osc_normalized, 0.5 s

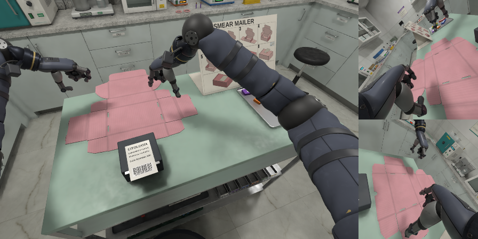R 567 54 1037, -1 -1 -100, 51 86 -1, 69, tips 15 -11 124, 15 103 125, 6 43 74, -9 40 66, -21 39 60. L 628 380 999, 9 -16 -98, -55 81 -19, 30, tips 15 -16 107, 16 -78 107, 6 -44 74, -10 -40 66, -22 -39 60. Base. Head 0 49. Camera 128 0 1381, 66 0 -75, 0 -100 0

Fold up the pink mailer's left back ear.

[0.155, 0.436, -0.158, -0.005, -0.002, 0.513, -0.43, 0.000, 0.000, 0.000, 0.000, 0.000, 0.000, 0.000, 0.000, 0.000, 0.000, 0.000, 0.000, 0.000, 0.000, 0.000, 0.125, 0.017, -0.580, -0.015, -0.025, -0.156, 0.37, 0.000, 0.000, 0.000, 0.000, 0.000, 0.000, 0.000, 0.000, 0.000, 0.000, 0.000, 0.000, 0.000, 0.000, 0.000, 0.000, 0.000, 0.000, 0.000, 0.000]
